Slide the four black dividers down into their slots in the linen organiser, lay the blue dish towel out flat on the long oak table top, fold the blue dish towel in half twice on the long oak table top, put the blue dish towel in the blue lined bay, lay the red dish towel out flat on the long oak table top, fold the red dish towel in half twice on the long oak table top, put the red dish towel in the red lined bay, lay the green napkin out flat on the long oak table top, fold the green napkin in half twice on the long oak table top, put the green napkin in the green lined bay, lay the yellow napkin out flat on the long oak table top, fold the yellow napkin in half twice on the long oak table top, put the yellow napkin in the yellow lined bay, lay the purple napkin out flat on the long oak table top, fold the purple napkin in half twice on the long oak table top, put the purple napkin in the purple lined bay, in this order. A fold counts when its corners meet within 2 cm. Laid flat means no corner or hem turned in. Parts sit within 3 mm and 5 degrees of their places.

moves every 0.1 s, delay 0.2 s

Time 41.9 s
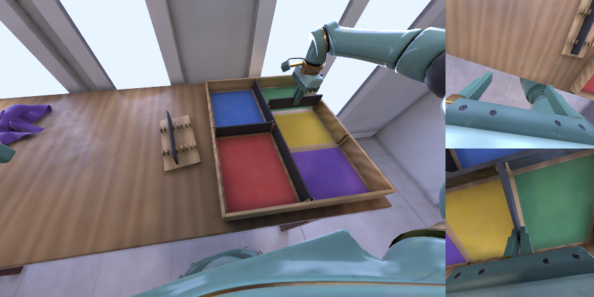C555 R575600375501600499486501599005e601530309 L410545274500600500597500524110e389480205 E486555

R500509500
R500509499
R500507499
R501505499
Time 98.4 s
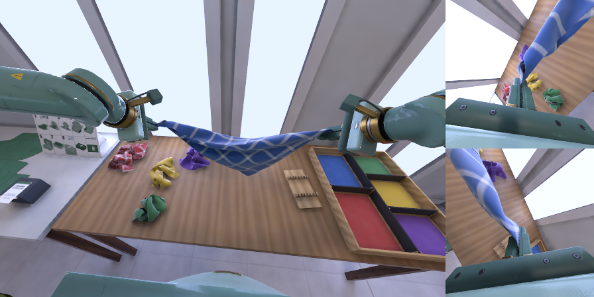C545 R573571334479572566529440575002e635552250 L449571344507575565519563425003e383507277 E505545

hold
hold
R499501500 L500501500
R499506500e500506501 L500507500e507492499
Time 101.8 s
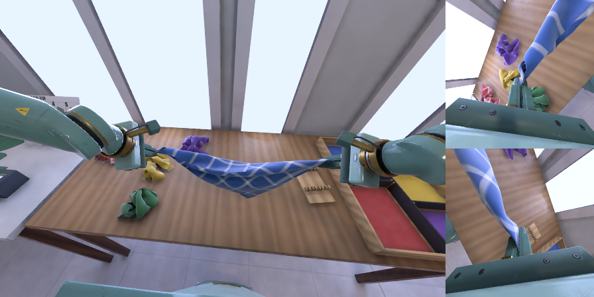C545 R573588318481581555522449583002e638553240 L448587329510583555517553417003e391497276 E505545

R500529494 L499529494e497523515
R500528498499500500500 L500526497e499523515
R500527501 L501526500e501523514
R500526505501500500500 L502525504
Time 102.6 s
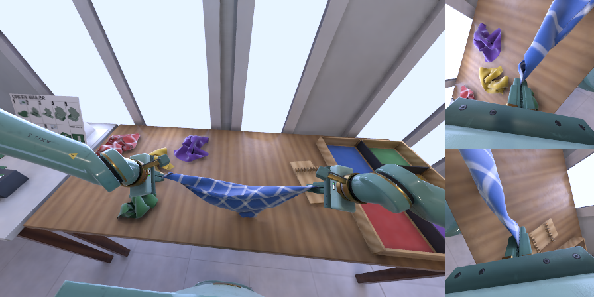C545 R574613315482585549518454587002e636560238 L448613325510586549517547414003e391515289 E505545

R501521522503501500500 L501522522503500500500
R502521522504501500500 L501522523503500501500e514515515
R502520520504501499500 L501520521503500501500e525505519
R501512512 L500511513502500500500e521498513
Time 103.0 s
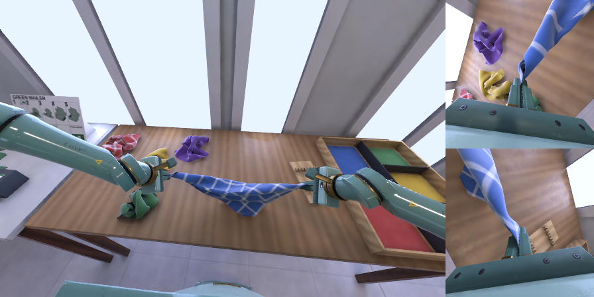C545 R575624324482583552520451585002e633568242 L449623334510584553517551416003e395524295 E505545

L500503504e509497505
R500499499
hold
hold
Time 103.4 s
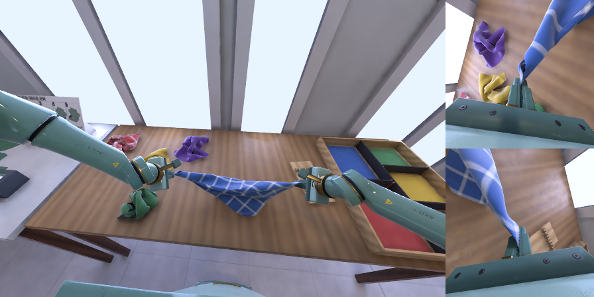C545 R575630329484582555520448583002e630572244 L449629340510583555517553417003e402525300 E505545

hold
R501499500
hold
hold
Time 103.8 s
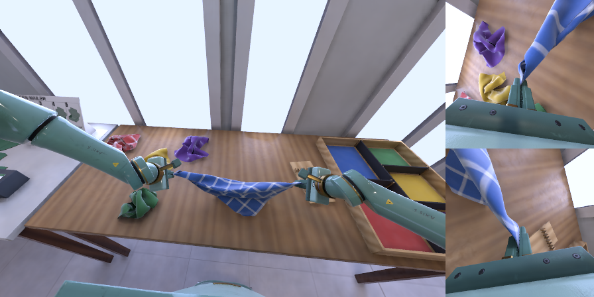C545 R575630329484582555520448583002e630572244 L449629340510583555517553417003e402525300 E505545

hold
R500499500 L500499500
Re502501500 Le499500500
Re502503500 Le499501499
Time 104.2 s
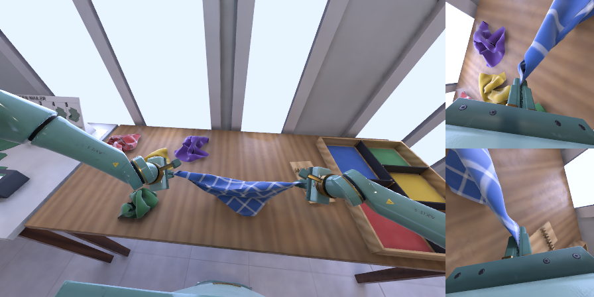C545 R575630330484582555520448583002e630572244 L449629340510583555517553417003e402525300 E505545

Re503504500 Le499501499
Re503505501 Le499501499
Re504506501 Le498501498
R500498500e504507502 L500498500e498501498
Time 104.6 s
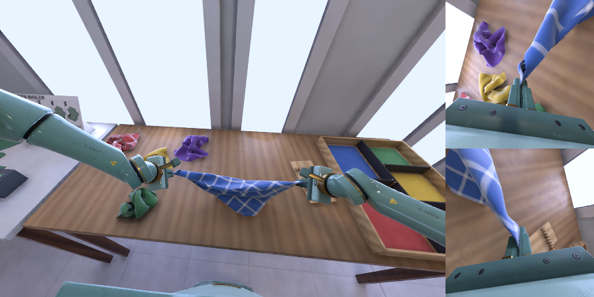C545 R576628329484582555520448583002e631571244 L449627339510583555517553417003e402523299 E505545

Re505508502 Le498502498
Re505509502 Le498502497
Re505510502 Le498502497
Re505510502 Le499502497
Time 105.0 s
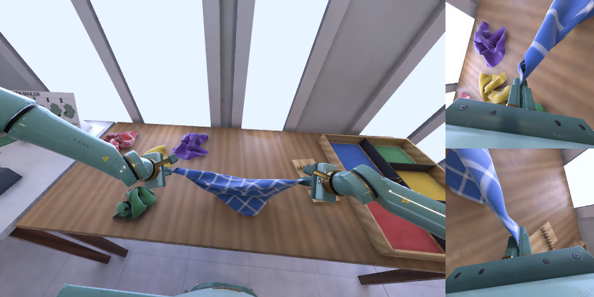C545 R575621327484582555520448583002e632568243 L449620338510583555517553417003e401518297 E505545

Re505510503 Le499502496
Re505510503 Le499502496
Re504510503 Le499502495
Re504510503 Le500502495
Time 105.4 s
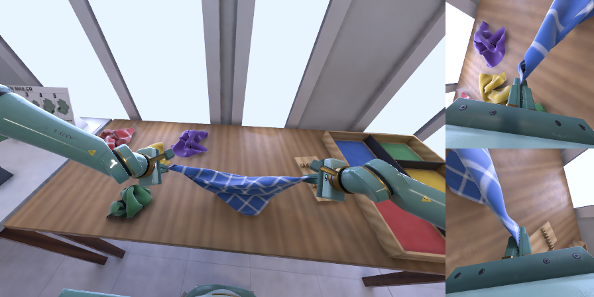C545 R575613324484582555520448583002e634564241 L449612335510583555517553417003e399510292 E505545

Re504510503 Le500502495
Re504510503 Le501502495
Re504510503 Le501502494
Re504511504 Le501502493
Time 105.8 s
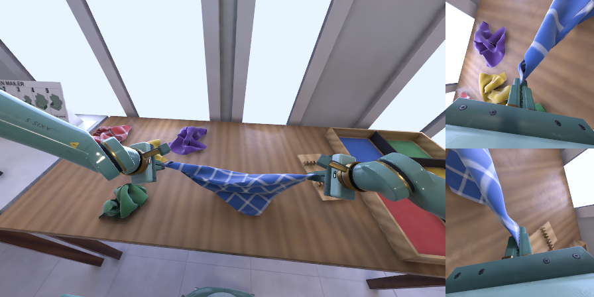C545 R575605321484582555521448583002e635560239 L448604331510583555517553417003e399503287 E505545

Re504512504 Le502502492
Re503512504 L500500499e503502492
R500500500e503511504 Le503502492
Re502508503 L500500500e503502493
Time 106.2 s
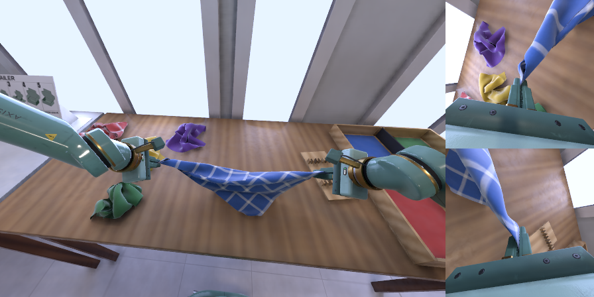C545 R574596317484582555520448583002e637557237 L448595328510583555517553417003e398495280 E505545

Re502506502 Le503501496
R500501500e501504501 L500501500e502501497
Re501503501 Le501502499
hold
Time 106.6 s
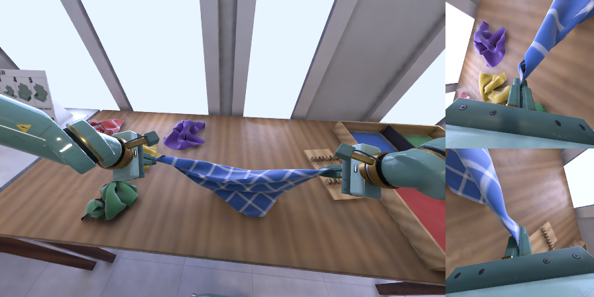C545 R574590314484582555520448583002e637554236 L448589325510583555517553417003e399489274 E505545

hold
R500502501 L500501501
R499510509501500500500 L501509509502499500500e493517511
R499519518503500500500 L503517517503499500500e486533520
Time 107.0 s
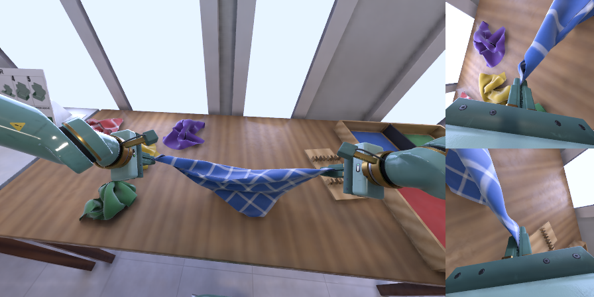C545 R574589314484582555520448583002e637554236 L448588324510583555517553417003e399488273 E505545

R499523523503501500500 L502521522503500500500e484541522
R501522522503501500500 L501521523504500500500e486541519
R502522520504501500500 L501522522504500500500e489542517
R503522521504501500500 L501522522504499500500e494536515
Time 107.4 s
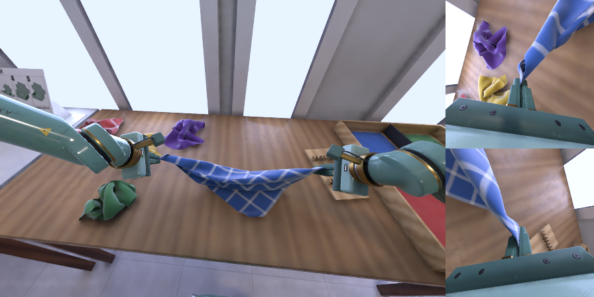C545 R574596320484580557521446582002e635559239 L449594330509581558518556419003e395500279 E505545

R503521522504501499500 L500521522504499500500e502527515
R502522521503501499500 L501521521503500500500e507522515
R502520520503501500500 L502520520503500500500
R502519520503501500500 L502520519503500500500
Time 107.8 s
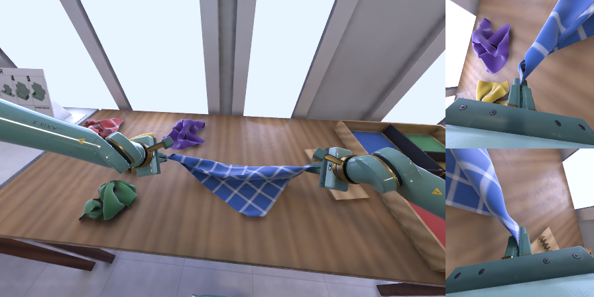C545 R575606330485577561522442578002e632566242 L449604340507578562519560422003e393514287 E505545

R501513516503500500500 L502513515503500500500
R500509509 L501507508
R500504503 L500503503
hold
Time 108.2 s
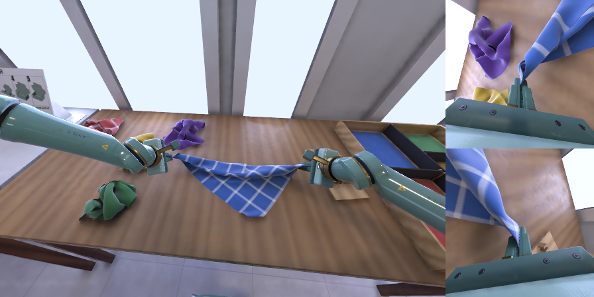C545 R576613338486575564522439576002e628572245 L450612348507576565519563424003e397521292 E505545

hold
hold
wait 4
R500497502 L501497502
R500494505 L501493505
